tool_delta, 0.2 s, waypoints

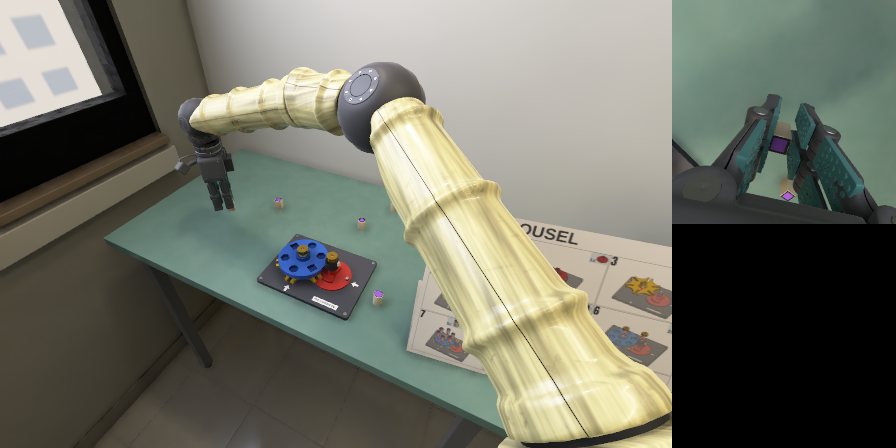R -308 516 702, 0 100 0, -27 0 96, 18. Base. Head -3 41. Camera 611, 0 65 76, 100 0 0

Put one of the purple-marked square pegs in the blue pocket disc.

R469455477501500494492 B501500500 E501500
